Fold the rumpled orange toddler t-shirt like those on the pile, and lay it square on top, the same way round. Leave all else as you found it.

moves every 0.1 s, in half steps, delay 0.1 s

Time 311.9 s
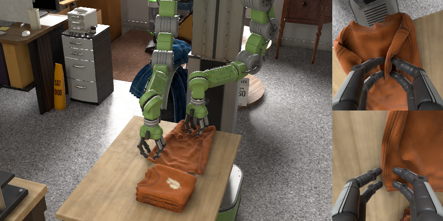C531 R486753585502600499595498468022t518481646i518519646m482518646r482481647e497679661 L535749624500600500580500440012t519514647i518487647m482486647r482513646e596683670

Rt500518492i500473488m500474488r500527487 L494474506t500511500i500488500m500489500r500512500
R503504501t500521489i500470483m500471484r500530483 L499468503t500501500i500498500m500499500r500501500
Rt500518491i500475486m500474486r500526485 L505462485500498500500t500501500i500498500m500497500r500502500
R504500502m500473485r500527484 L512458462500494500500t500499500i500501500m500499500r500499500
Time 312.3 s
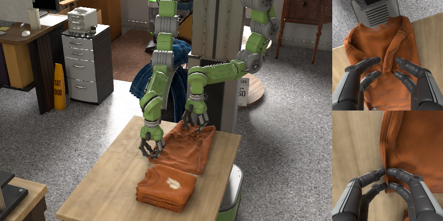C531 R487754584502600500595499468000t518490643i518506642m482508642r482492643e497679661 L534743624500600500580500440030t519523647i518477647m482478647r482523647e596682670

R504500502t500519491i500474485r500528484 L514460447500490500500t500501500i500499500m500499500r500501500
R505500501t500520490i500474484m500472484r500529483 L517468440500490500500t500499500i500501500m500502500r500499500
R505500501i500473483 L523476437499490498500m500502500
R505500501t500520489m500471483r500530482 L528482434499490498500t500498500i500502500m500502500r500498500
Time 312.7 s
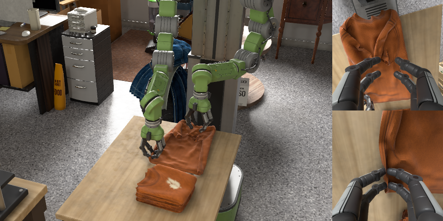C531 R487754584501600500595499468000t518491644i518506643m482507643r482492643e497679660 L537736613499600500583501445030t519523647i518477647m482477647r482523647e593681667

L530492437499490498500t500496499i500505499m500505499r500495499
L526498442500492500500t500499500i500501500m500501500r500499500
L517500466500494500500
Ri500472483
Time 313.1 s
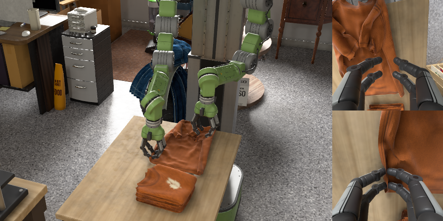C531 R488754584501600500595499468000t518491644i518506643m482507643r482491644e497679661 L543735600499600501587501450024t519520646i518480646m482480646r482520646e590680662

L501498502
Rt500521489
R501498502
R503492501
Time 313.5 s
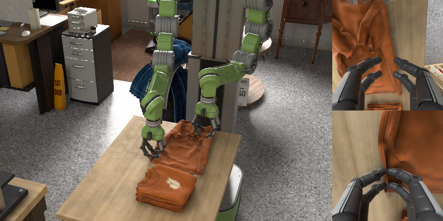C531 R488754584501600500595499468000t518491644i518506643m482507643r482491644e498679661 L543734600500600500587501451026t519521647i518479647m482479647r482521646e589680661

R504482500t500521488m500471482r500531481
R506474499i500471482
R512472497500502500500
R520472495
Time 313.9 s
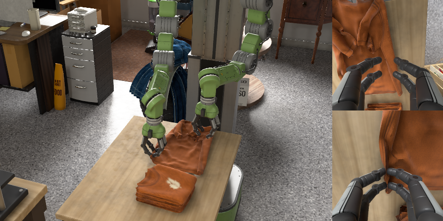C531 R489750584501600500595499467000t518491644i518506643m482507643r482492644e498679661 L543734600500600500587501451026t519521647i518479647m482479647r482521646e589680661

R526472489500502500500
R531474486500502500500
R538480486500504500500
R542490484
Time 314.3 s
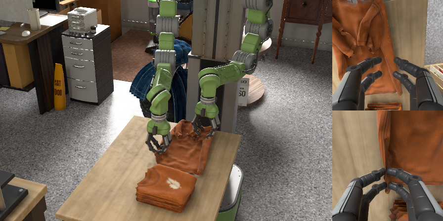C531 R495745581501600500594499466000t518491644i518506643m482507643r482492644e500678659 L543734600500600500587501451026t519521647i518479647m482479647r482521646e589680661

R540500485500504500500
R535510488
R528516492500502500500
R520520495
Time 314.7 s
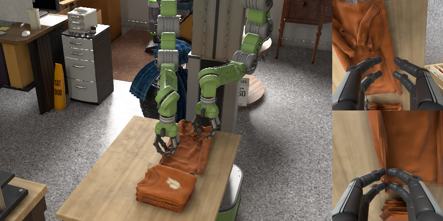C531 R503746578501600500593499463000t518491644i518506643m482507643r482492644e503676656 L543734600500600500587501451026t519521647i518479647m482479647r482521646e589680661

R515522498
R509522499
R503518501
R500508500499502498500
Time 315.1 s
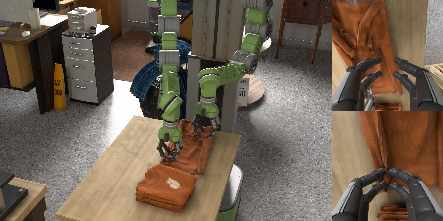C531 R505751577501600500593499463000t518491644i518506643m482507643r482492644e504675654 L543734600500600500587501451026t519521647i518479647m482479647r482521646e589680661

R499502503
hold
hold
hold
